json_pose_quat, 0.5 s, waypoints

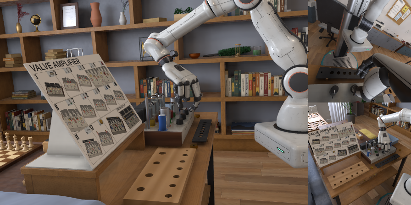R 432 -220 900, -3 -9 -100, -65 76 -5, 38, tips 21 37 177, 34 96 178, 9 96 178, -14 57 93, -30 56 85. Base. Camera 700 1028 1178, -10 -98 -20, -99 12 -6
{"arm": {"position": [0.432, -0.220, 0.900], "rotation": [0.028, 0.344, -0.938, 0.037], "gripper": 0.038, "thumb": [0.021, 0.037, 0.177], "index": [0.034, 0.096, 0.178], "middle": [0.009, 0.096, 0.178], "ring": [-0.014, 0.057, 0.093], "little": [-0.030, 0.056, 0.085]}, "base": [0.000, 0.000, 0.000]}

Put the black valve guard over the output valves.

{"arm": {"position": [0.384, -0.204, 0.890], "rotation": [0.004, 0.497, -0.867, 0.011], "gripper": 0.058, "thumb": [0.021, 0.025, 0.177], "index": [0.034, 0.108, 0.178], "middle": [0.009, 0.108, 0.178], "ring": [-0.014, 0.057, 0.094], "little": [-0.029, 0.056, 0.085]}}
